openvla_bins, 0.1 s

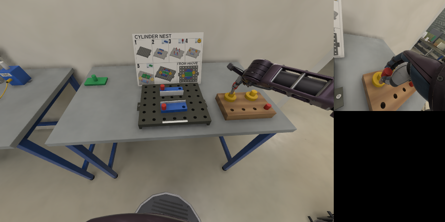R 324 -123 574, -9 37 92, 70 -63 32, 17, tips 13 23 104, 20 53 105, 5 53 105, -8 35 47, -18 35 43. Base. Camera 518, 0 -65 -76

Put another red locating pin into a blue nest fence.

111 123 132 128 126 125 9 128 128 128 128 128 128 128 128 128 128 128 128 128 128 128 128 128 128
